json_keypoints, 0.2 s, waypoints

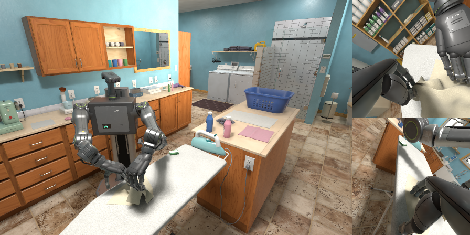R 745 167 909, 13 6 -99, -29 96 2, 89, tips 18 2 148, 25 109 149, 5 109 149, -15 111 145, -33 112 128. L 865 300 990, 11 9 -99, -71 71 -1, 1, tips 19 -46 146, 25 -69 148, 4 -61 149, -15 -60 145, -32 -63 130. Camera 1574 434 1611, -93 6 -36, 7 100 -1
{"right": {"points": [729.5, 159.7, 1027.4, 760.7, 114.4, 907.6, 729.4, 219.0, 909.7], "thumb": [18.1, 2.2, 148.2], "index": [25.2, 109.2, 149.1], "middle": [4.8, 109.2, 149.2], "ring": [-14.7, 110.6, 144.5], "little": [-32.7, 111.7, 127.9]}, "left": {"points": [852.3, 289.2, 1108.8, 857.6, 307.0, 989.8, 872.4, 292.1, 990.1], "thumb": [18.9, -46.2, 146.5], "index": [25.0, -69.4, 148.2], "middle": [4.2, -60.7, 149.3], "ring": [-14.7, -60.3, 144.7], "little": [-32.5, -62.9, 129.9]}}

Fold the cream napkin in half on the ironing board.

{"right": {"points": [730.2, 159.6, 1021.9, 762.2, 114.7, 902.1, 730.0, 219.0, 904.2], "thumb": [17.7, 4.0, 148.7], "index": [25.1, 109.4, 149.0], "middle": [4.8, 109.5, 149.2], "ring": [-14.6, 110.8, 144.5], "little": [-32.4, 111.8, 127.6]}, "left": {"points": [852.4, 288.9, 1108.8, 858.0, 306.3, 989.7, 872.1, 292.1, 990.0], "thumb": [18.3, -48.4, 145.7], "index": [24.9, -67.9, 147.7], "middle": [4.5, -58.4, 148.3], "ring": [-14.7, -61.9, 144.7]}}
